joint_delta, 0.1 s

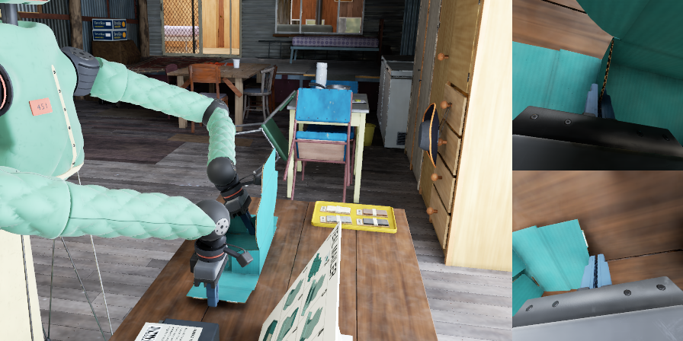R joints 83 52 -107 108 -98 65 -124, 703 -245 26, -1 10 -99, 4 -99 -10, 3. L joints 62 47 -88 119 36 -77 81, 698 158 21, 47 3 -88, 6 -100 0, 3. Torso joints 723. Base. Camera 1018 -1160 646, -22 93 -30, 97 23 1

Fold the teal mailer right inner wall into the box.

R480531535501568442437509 L492498494496476509506498 T499 B500500500
